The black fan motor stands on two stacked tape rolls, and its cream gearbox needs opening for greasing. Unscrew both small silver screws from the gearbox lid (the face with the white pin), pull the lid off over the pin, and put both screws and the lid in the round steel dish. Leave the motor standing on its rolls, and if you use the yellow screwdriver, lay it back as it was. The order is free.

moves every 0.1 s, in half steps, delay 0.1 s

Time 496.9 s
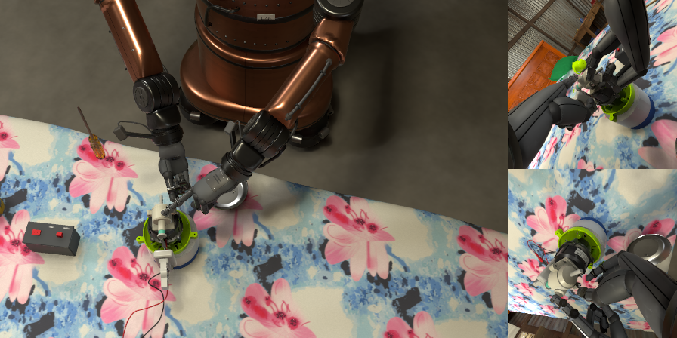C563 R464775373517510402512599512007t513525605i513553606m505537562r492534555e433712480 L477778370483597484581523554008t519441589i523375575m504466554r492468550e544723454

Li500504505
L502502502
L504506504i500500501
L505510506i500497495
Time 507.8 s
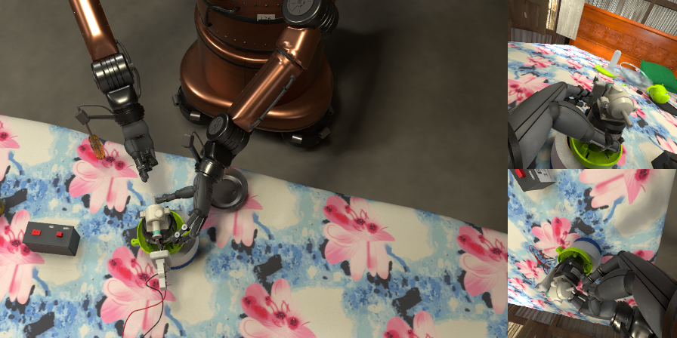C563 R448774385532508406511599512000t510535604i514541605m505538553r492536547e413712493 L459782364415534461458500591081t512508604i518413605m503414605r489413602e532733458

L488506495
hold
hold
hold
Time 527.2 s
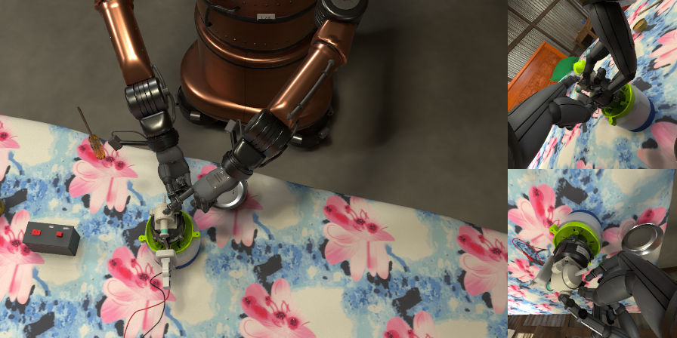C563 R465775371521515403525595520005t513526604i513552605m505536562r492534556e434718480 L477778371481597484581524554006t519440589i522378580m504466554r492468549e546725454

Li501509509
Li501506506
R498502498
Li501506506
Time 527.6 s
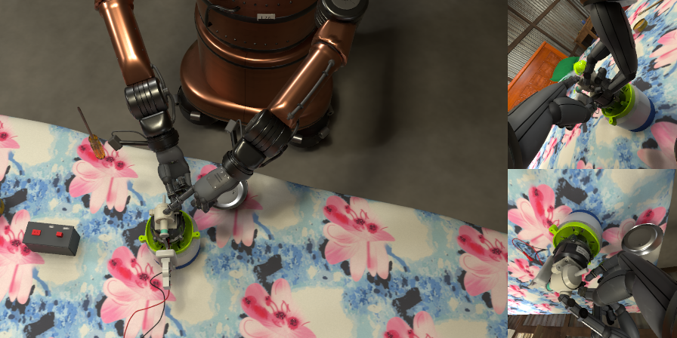C563 R465775371521514403526595520005t513526604i513552605m505536562r492534556e434718480 L477778371481597484581525554005t519440589i523379580m504466554r492468549e546725454

R498502500 Li500508508
Li500510509
Li500511510
Li500511511
Li500507508
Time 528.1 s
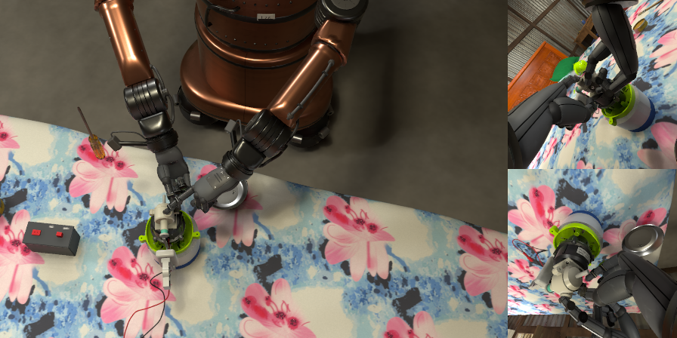C563 R465775371521514403526595520005t512526604i513552605m505536562r492534556e434719480 L477777371481597484581525554005t519440589i522380581m504466554r492468549e546725454

Rt500501500i500499500 Li500505506
R500498498t500505500i500495500 Li500506507
hold
Ri500495500
R500500498t500504500i500495500 Li500508509
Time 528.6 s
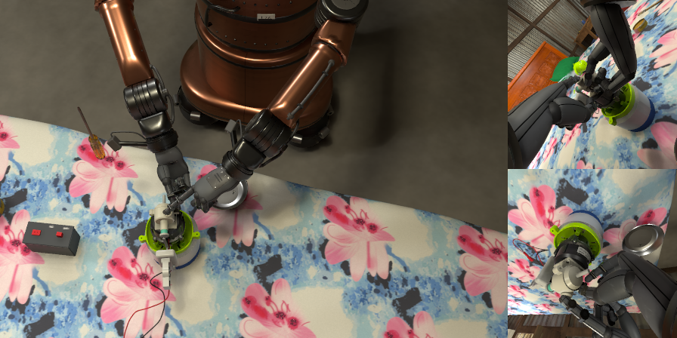C563 R465775371521514403525595520001t512529604i513549606m505536562r492534556e435719480 L477778371481597484581525554006t519440589i522378580m504466554r492468549e546725454

Rt500504500i500499500 Li501510510
Rt501502499i501496498 Li501508508
Rt501506498i501492497m500500498r500500498 Li502503503
Ri501491497m500500497
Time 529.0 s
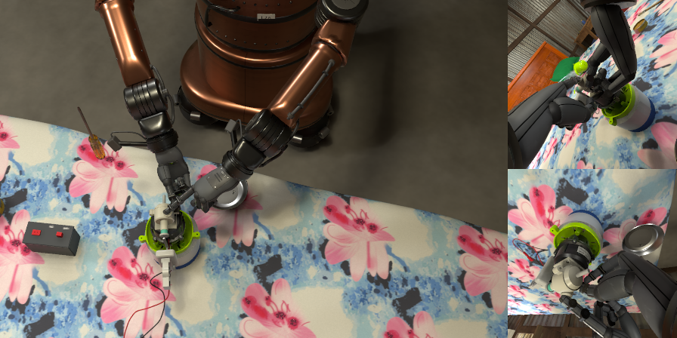C563 R465775370521514403526595520000t512532605i513548606m505536562r492534556e435719480 L477777371481597484581525554005t519440589i522379581m504466554r492468549e546725454

Rt501508497i501490497r500500497
Rm500500497
Rt501504499i501494498m500500497r500500498 Li500506506
Rt501503499i501495498r500500498 Li500507507
Rm500500498 Li500508508
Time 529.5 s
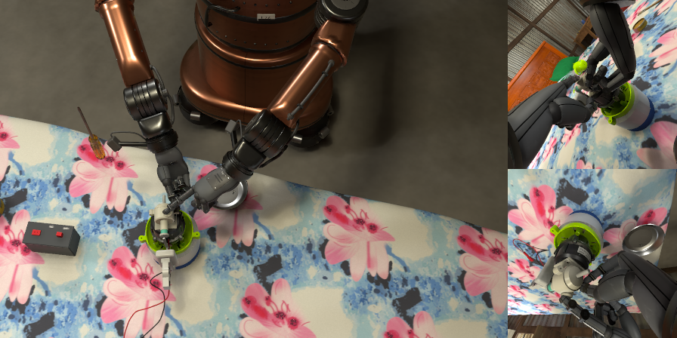C563 R465775370521514403526595520000t512533604i513547606m505537558r492534552e435719480 L477778371482597484581524554006t519440589i523377579m504466554r492468549e546725454

R500498500500500504500r500501499 Li499510510
R502498500499500514500 Li500510510
R504498500498500520500 Li500508509
R504498500498500520500 Li501506507
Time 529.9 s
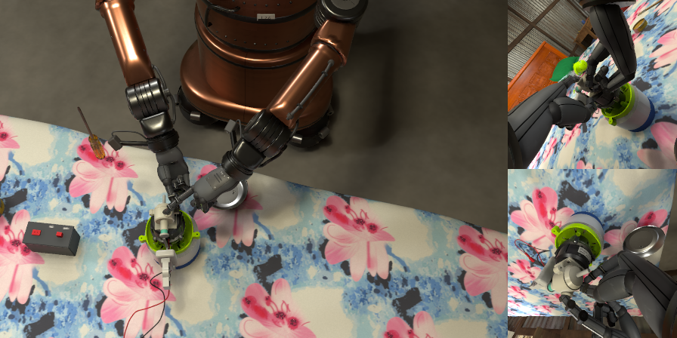C563 R465775370520515403521596519000t512532604i514547606m506537556r492535551e435717480 L477778371481597484581524554005t519440589i522379580m504466554r492468549e546725454

R502498500498500520500
R502498500500500520500 Li502506507
R502498500499500516500
Li501507508
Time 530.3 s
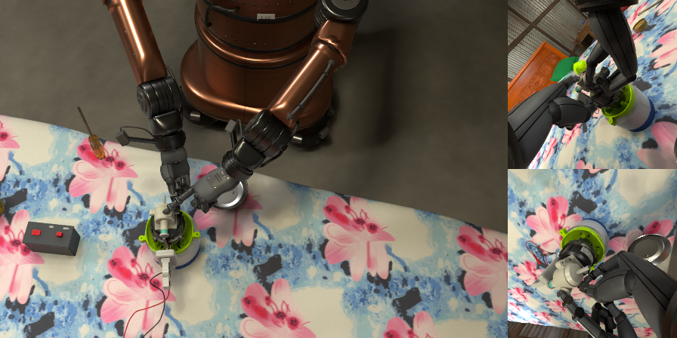C563 R465775370518517403506598518000t513532604i514548606m506537556r492535551e439711478 L477778371481597484581525554006t519440589i523378580m504466554r492468549e546725454

Li500509509
Rt499502499i501493498 Li500510510
R500500500m500500501 Li499510510
R500500500501500506500t499502500
R500500500499500514500
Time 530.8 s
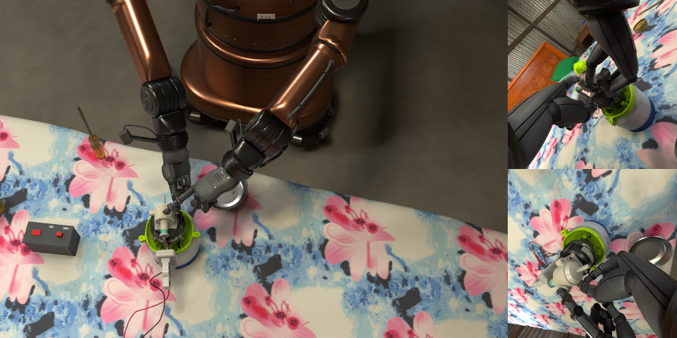C563 R465775371517517403502598517000t513533604i513548606m506537556r492535551e440710477 L477777371481597484581525554005t519440589i523379581m504466554r492468549e546725454

R500500500498500520500
R500498500498500522500 Li500509508
R500498500500500520500e527484492 Li500508508
R500498498498500520500
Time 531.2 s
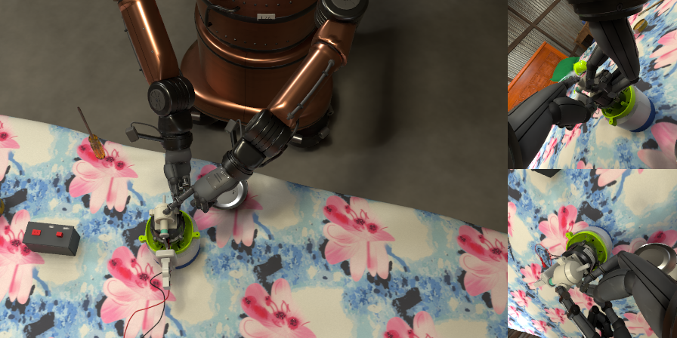C563 R465775371515518403489598516000t512532604i513547606m506537557r492535551e444707476 L477777371481597484581525554005t519440589i522379581m504466554r492468549e546725454

R500498498497500516500 Li500509508
Li500509509
Li501510510
hold
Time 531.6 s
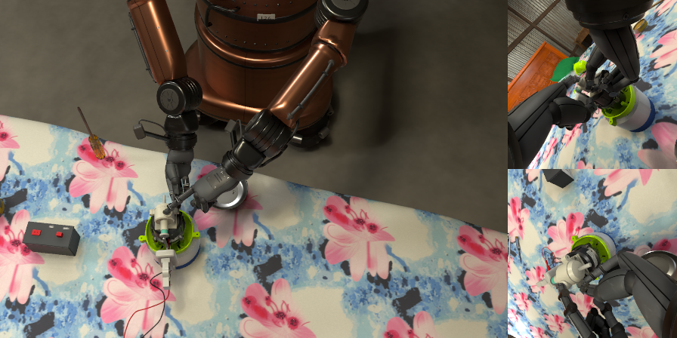C563 R465775370513518403478596515000t512533604i513548606m506537557r492535551e448705475 L477778371481597484581525554005t519440589i522379581m504466554r492468549e546725454

hold
hold
R502500502
hold
R500500502 Li501509509
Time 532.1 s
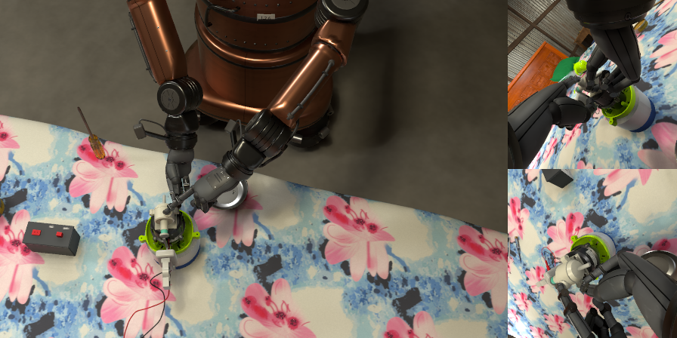C563 R465775371513518403478597515000t512533604i513548606m506537557r492535551e448705475 L477777371481597484580525554005t519440589i523379581m504466554r492468549e546725454

hold
R498498502 Li500509509
R498498502
Li499510510
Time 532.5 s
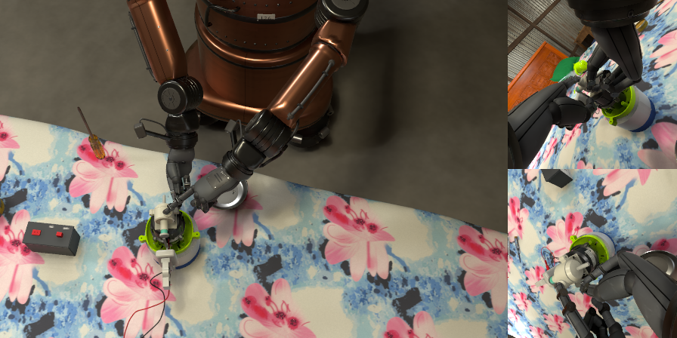C563 R465775371513518403478596515000t512533604i513547606m506537557r492535551e448704475 L477777371481597484580525554005t519440589i523379581m504466554r492468549e546725454

hold
Rt501503499i501494498m500500499
Rt501504499i501493498r500500499
Rt501504498m500500498
R500500500t501505498i501494498r500500498 L500500500500500500500i501509509
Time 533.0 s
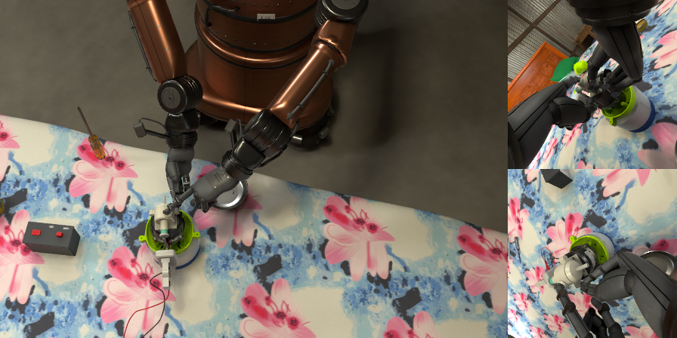C563 R465775371513518403478596515000t512534604i514544605m506537556r492535550e448704475 L477777371481597484581525554005t519440589i522380582m504466554r492468549e546725454

Ri501494498 Li502508508
Rt501506499 Li502506505
Ri501494498 Li502502501
Rt501505498i501495498 Li502500499
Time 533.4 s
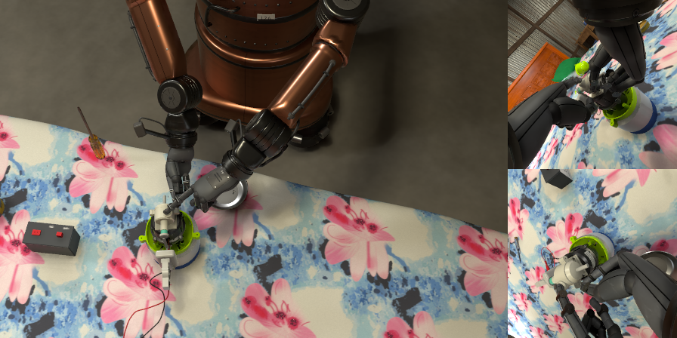C563 R465775372513518403478596515000t512534604i514543605m506537555r492535549e448704475 L477777371480596483580526554004t519440589i523382584m504466554r492468549e547725454

Rt501505498i501494498 Li502499498
Li501498498
Rt501502499i500498499m500500502r500500502 L500502502i500498499
R500500500502500496500t501498500i500503500m500500505r500499505 L500502500i498501502
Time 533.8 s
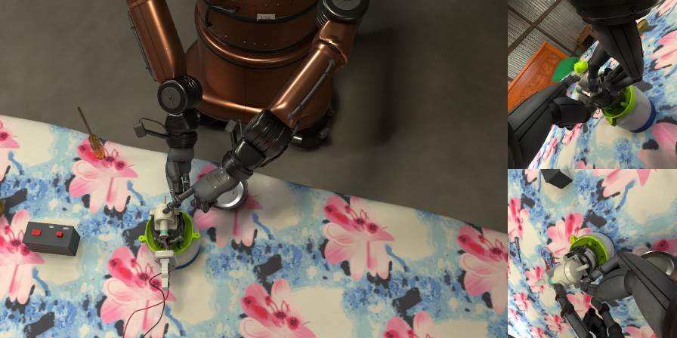C563 R465775371513518403478596515000t512534604i514543605m506537555r492535549e448704475 L477777371481597484580525554005t519440589i524379580m504466554r492468549e546725454

R500500500503500486500t500495501i499506501m500499506 L500502500i497502503
R500500498502500476500i499506501m500500505r500499505 Li496504505
R498502498501500470500 L502502500i496505506
R498500498502500474500 Li497506506
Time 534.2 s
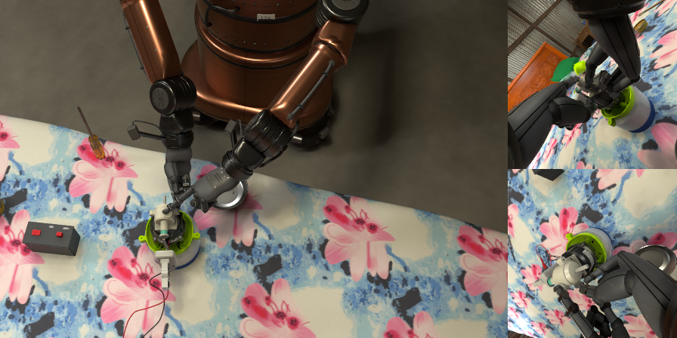C563 R465775371515518403491598517000t512530604i513548606m506536562r492534554e445705476 L477778371481597483581525554006t519440589i522378580m504466554r492468549e546726454

R498500496501500486500 Li499503503
Li500501500
R500500498 Li502502501
Li502504503
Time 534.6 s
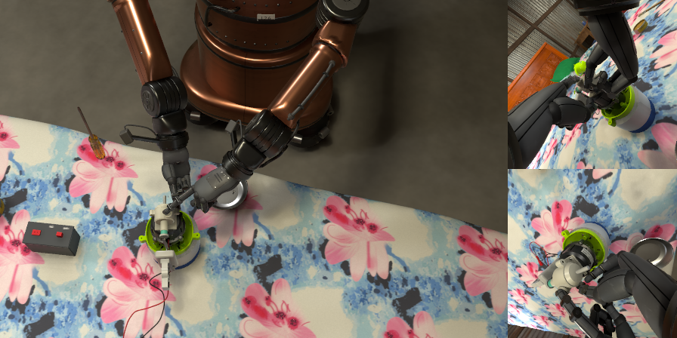C563 R465775371517517403501598517001t512529605i513549606m506537562r492534555e441709477 L477778371480597483581526554006t519440589i522378579m504466554r492468549e546726454

Li502505506
Li501506508
Li501505507
Li500505506
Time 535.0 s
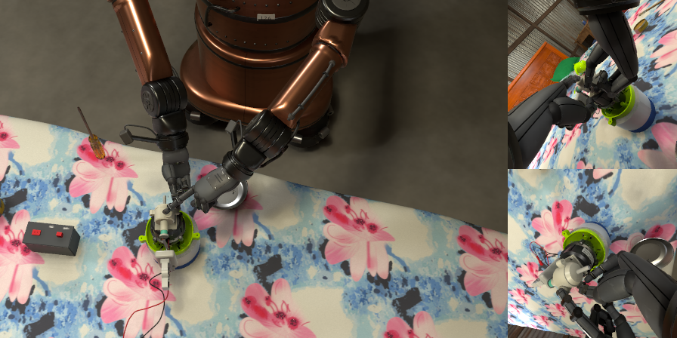C563 R465775370517517403501598517001t512529605i513549606m506537562r492534555e441709477 L477778371480597483580526554005t519440589i524379580m504466554r492468549e546726454

Li498506507
R498500500 L500504502i497507507
R496502500 L500506502i497507507
R496504500 Li497503503
R500504500 Li498503502
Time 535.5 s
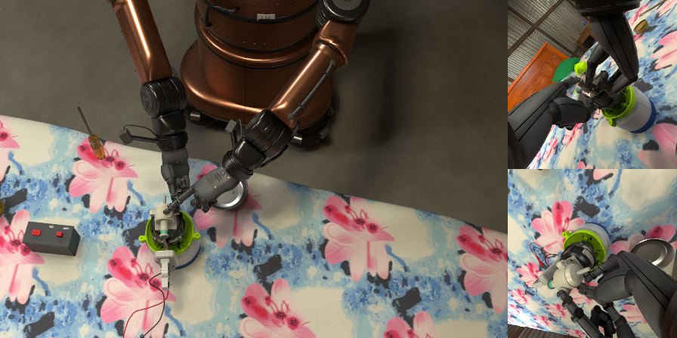C563 R465776371517517403500599517001t512529605i513549606m506537562r492534555e441709477 L477778371480596483580526554005t519440589i522379581m504466554r492468549e547726454

R504502500 Li499503502
R504502500 Li500504503
Li501505505
Li502506507
Rt500502499 Li503505507
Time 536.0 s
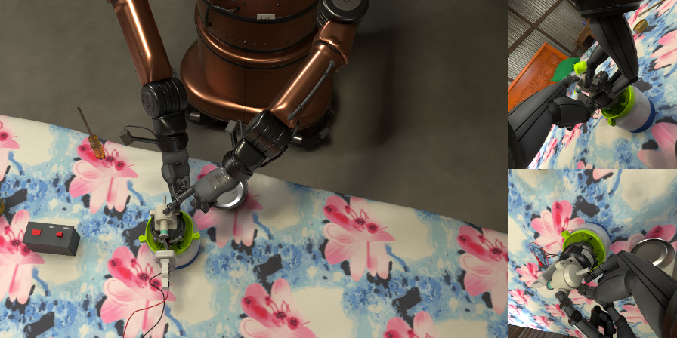C563 R465776370517517403501599517002t512528605i513549606m506537562r492534555e441709477 L477778371480597483580526554005t519440589i522379579m504466554r492468549e546726454

Rt501502499
hold
Rt500502499 Li500507508
R502502500 Li498508508
R502502502t500503500 Li497509509
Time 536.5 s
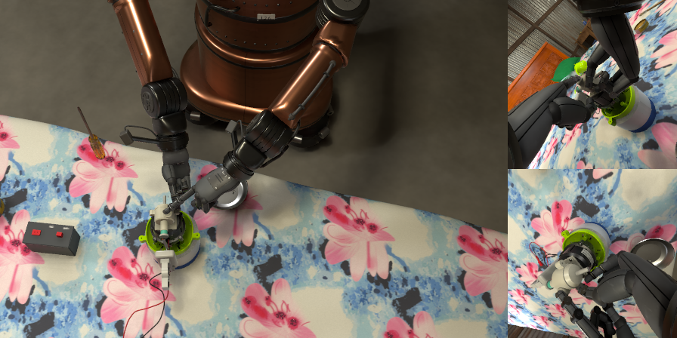C563 R465776370517517403500599517002t513528604i513549606m506537562r492534555e441709477 L477778371480597483580526554005t519440589i524379580m504466554r492468549e547726454

R502502502 Li497506506
R502502500 Li497506505
R504502500t500504499 Li498505504
R504502500
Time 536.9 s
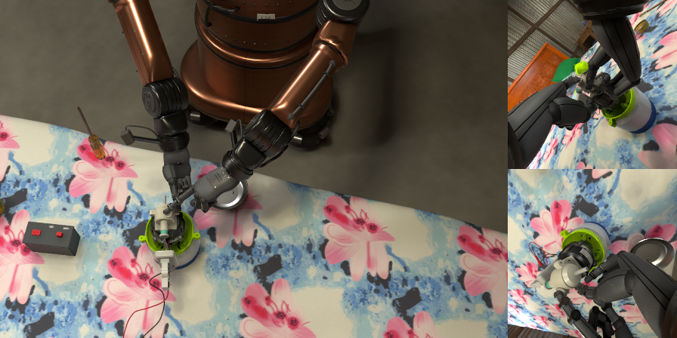C563 R465776371517517403500599517002t513528605i513549606m506537562r492534555e442709477 L477778371480596483580526554005t519440589i522380581m504466554r492468549e547726454

R502502500t500505499 Li500505505
Li501505506
Rt500505499 Li502505507
Rt500505498
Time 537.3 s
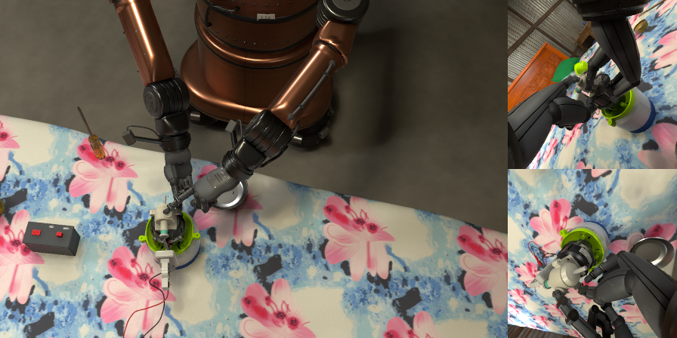C563 R466777371517517403500599517002t513529605i513549606m506537562r492534555e442709477 L477778371480597483580526554005t519440589i522379580m504466554r492468549e546726454

R500502500 Li502506507
R500498500 Li501507507
R502494500 Li500503503
R500490498 Li499500500
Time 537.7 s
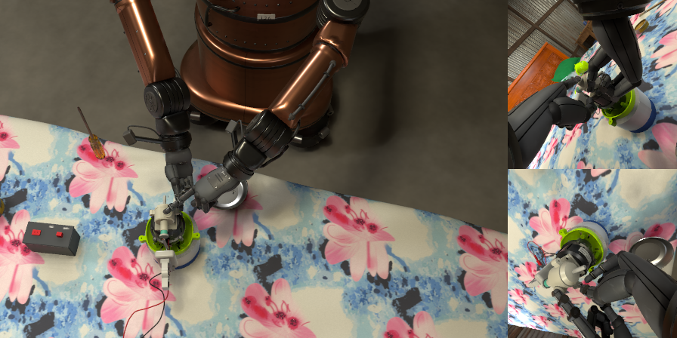C563 R466776371517517403500598517000t511532604i513549606m506537562r492534555e442709477 L477778371480596483580526554005t519440589i524379581m504466554r492468549e547726454

R500488498 Li498501500
R498490498t501498501
R496496498t500497501 Li498502501
Rt500497501 Li498505505
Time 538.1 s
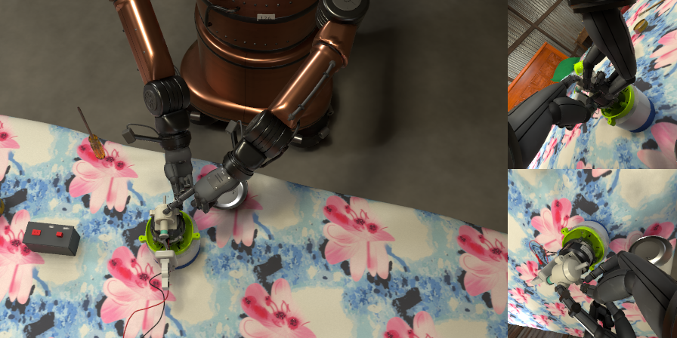C563 R466775370517517403500598517000t513532604i513550606m506537562r492534555e442708477 L477778371480597483580526554006t519440589i522378578m504466554r492468549e546726454

R496498498 L500502500i498506508
R496498500i500499499 Li499505507
Li500505507
Li501507508
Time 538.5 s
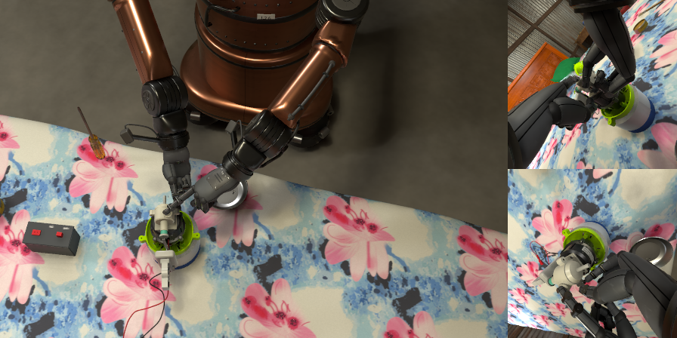C563 R465775370517517403500598517001t512530604i513550606m506537562r492534555e441708477 L477778371480597483580526554006t519440589i522378580m504466554r492468549e546726454

Li502508509
Li502510510
R500498498i500498499 Li501508508
R500496496 Li500506505
R498496496i500497499 Li499504504
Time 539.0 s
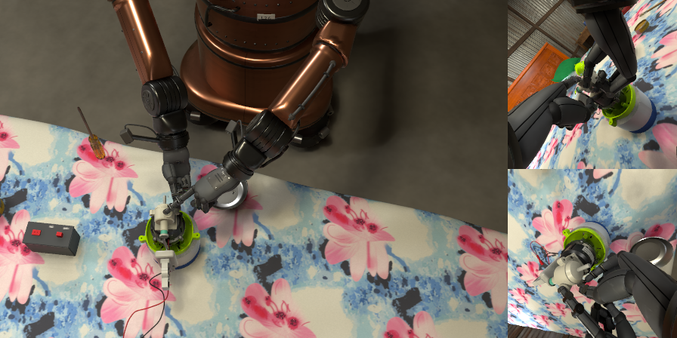C563 R465774370517517403500598517001t512530604i513551605m506537562r492534555e441708477 L477778371480596483580526554005t519440589i523380582m504466554r492468549e547726454

R496496498 Li499505504
Ri500495499 Li498506506
R496498498i501494499 Li498507507
Li498507508
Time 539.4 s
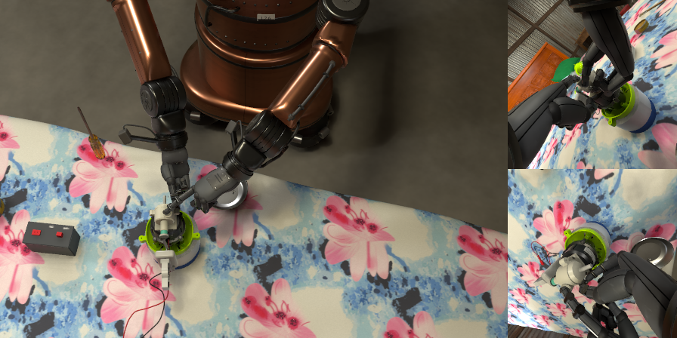C563 R465774370517517403501598517001t512530604i513552606m506537562r492534555e441709477 L477778371480596483580526554005t519440589i522379580m504466554r492468549e546726454

R500498500i501493499 Li498505507
Li499505506
Li500506507
Ri501493498 Li501507507
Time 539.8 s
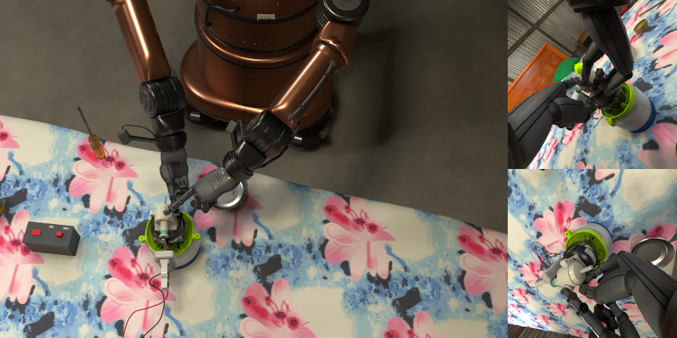C563 R464774370517517403500598517001t512530604i513551606m506537562r492534555e441709477 L477778371480596483580526554005t519440589i521379581m504466554r492468549e547726454

Li503500500
R502500502 Li504495493
R500504502i501493498 Li504495493
R500508502i501493498 Li503496493
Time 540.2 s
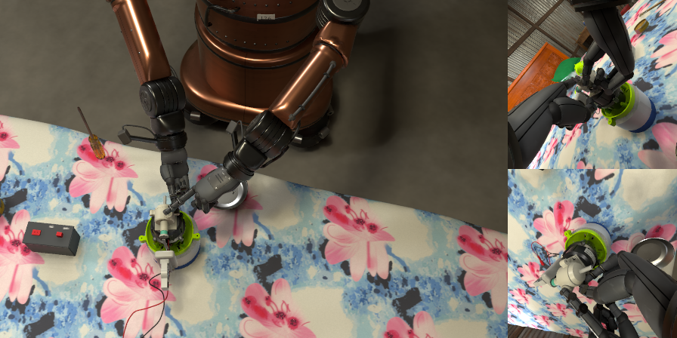C563 R464775370517517403500598517001t512530604i513550606m506537562r492534555e441709477 L477778371480596483580526554006t519440589i524377578m504466554r492468549e547726454

R500510504 Li501496493
R502508504 Li498496493
R504504504i500498499 Li497498497
R506502501i500500499 Li497502504
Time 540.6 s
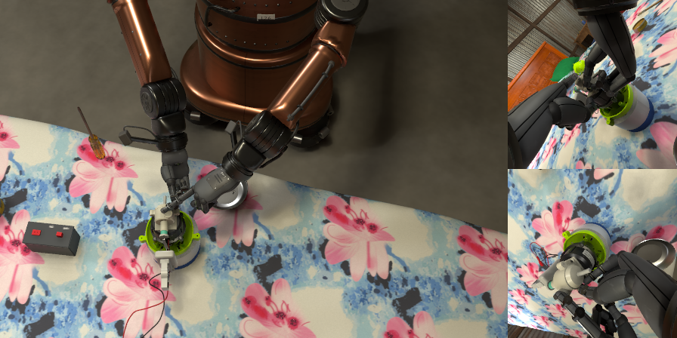C563 R465776370517517403500599517000t513529605i514544604m506537562r492534555e441710477 L477779371481597484581525554008t519440589i524373572m504466554r492468549e546726454

R508502501i500502500 Li499505507
R508502501 Li500505507
R506502501i499503501 Li500506507
Ri499504501 Li500509509
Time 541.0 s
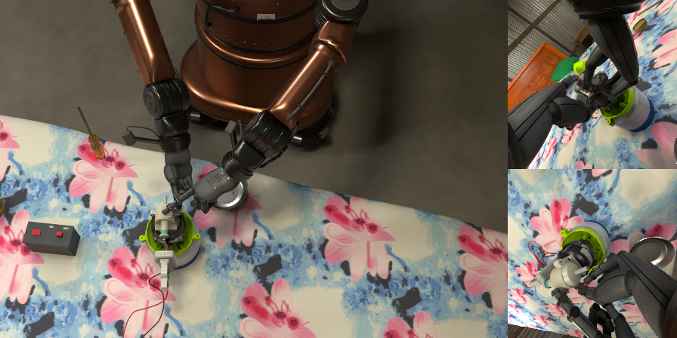C563 R466776370517517403501599517001t513528605i514545604m506537562r492534555e442709477 L477778371481597484580525554007t519440589i523376577m504466554r492468549e546726454

Rt500503500 Li500511511
Li500512512
Li500509510
Rt500504499 Li500507508
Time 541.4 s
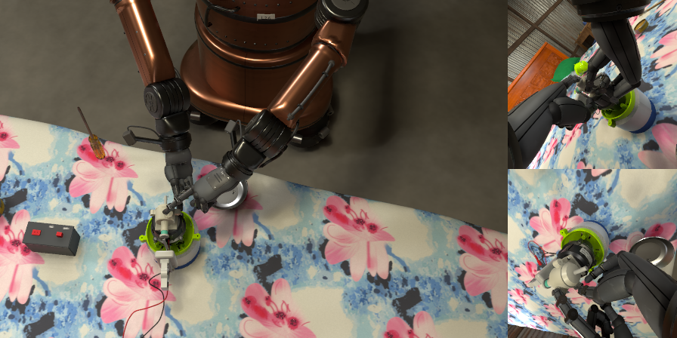C563 R466776371517517403501599517002t512528605i513549605m506537562r492534555e442709477 L477778371480597483580526554005t519440589i523380581m504466554r492468549e546726454

R502496500
R502492500t501504499 Li499507507
R502488498t501503499
R500486496t501501499 Li498507508
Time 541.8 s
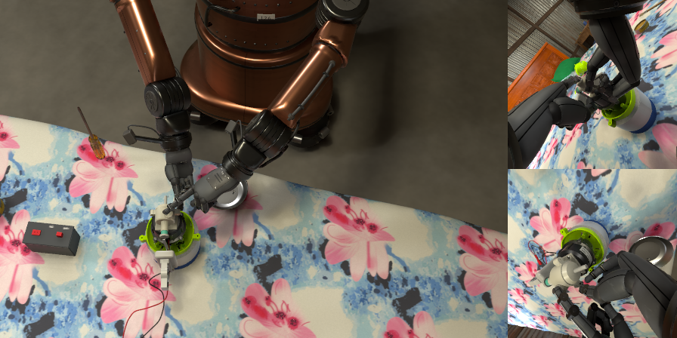C563 R467776371517517403500598517000t513531604i513549605m506537562r492534555e442709477 L477778371480596483580526554005t519440589i523379581m504466554r492468549e546726454

R498490496t500499500
R496494498t500498500 Li498507507
R494496499i500499500 Li498503503
R492498499i500498500 Li499497496
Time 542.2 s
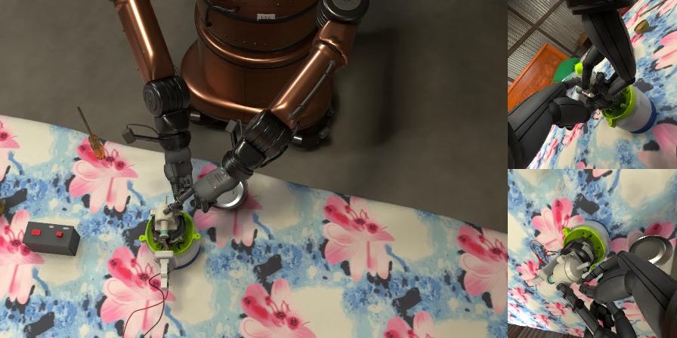C563 R466774370517517403500598517001t513531604i513551606m506537562r492534555e442708477 L477777371480596483580526554005t519440589i522380582m504466554r492468549e546726454

R492498499i501497500 Li500495493
R494498499i501495499 Li501495493
R496498498 Li502496493
Ri501495499 Li502496493
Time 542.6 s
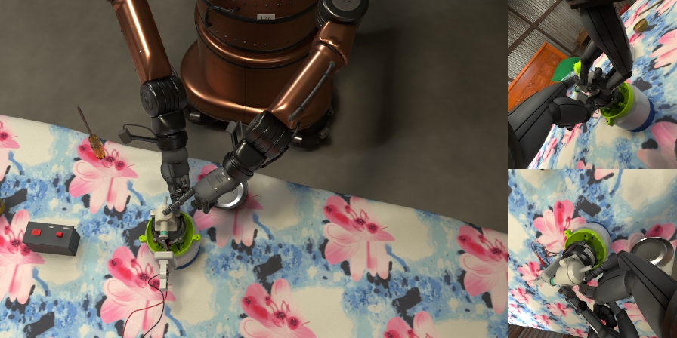C563 R465774370517517403501598517001t513530604i513551606m506537562r492534555e441708477 L477778371481597483580525554007t519440589i522376577m504466554r492468549e546726454

Ri500495499 Li503496493
Li501500500
Li499503505
Ri500499499 Li498505507
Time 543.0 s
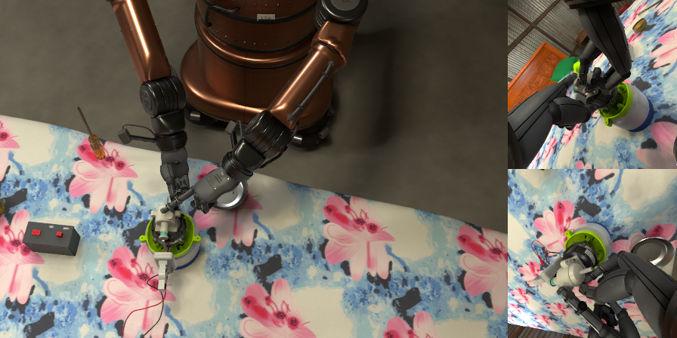C563 R465774370517517403501598517000t513530604i513548605m506537562r492534555e441708477 L477779371481597484581525554008t519440589i524374573m504466554r492468549e546726454

Li499504505
R502498502 Li498504505
Ri500499500 Li498508508
Li497511511
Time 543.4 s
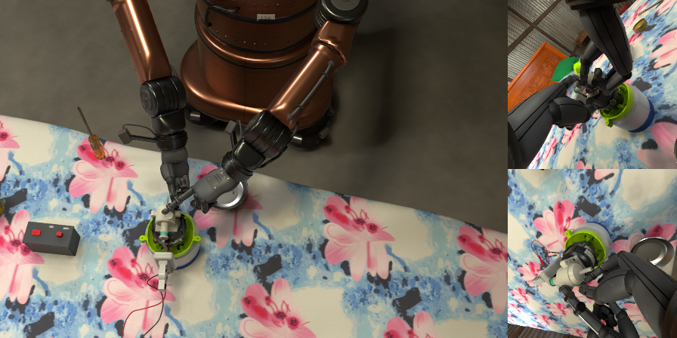C563 R465774370517517403500598517000t513530604i513548605m506537562r492534555e441708477 L477778371481597484580525554006t519440589i523377578m504466554r492468549e546726454

Ri499500500 Li497513513
Li498510510
Rt500497501i500503500 Li499508508
R500502502i499503500 L504502502i500506507
